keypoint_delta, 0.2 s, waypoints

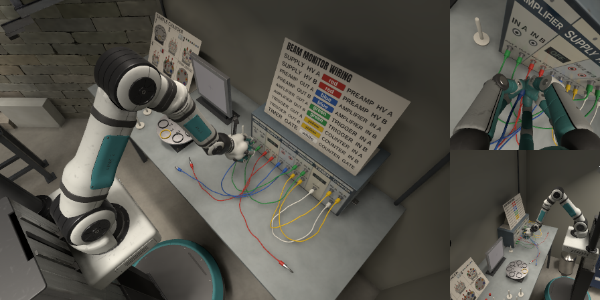R 34 907 621, 51 77 39, 37 21 -90, 7, tips 0 -11 144, 9 -4 143, 5 7 143, -5 14 145, -12 -8 145. Base. Camera 1064, -6 82 56, 100 7 0

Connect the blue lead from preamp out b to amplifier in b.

R522503533499495505497492519t500505498i492503496m496494496r504486493l510508494
